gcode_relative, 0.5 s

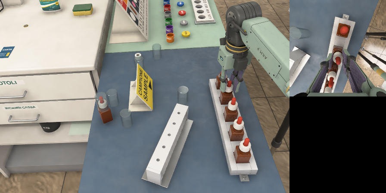R 465 3 98, 1 0 -100, -98 -22 -1, 25. Base. Camera 697 639 715, 5 -70 -71, -100 1 -8

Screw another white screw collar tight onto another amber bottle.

G91 G1 X-0.4 Y-0.2 Z0.0 A0.2 B0.3 C-21.1 S22.7
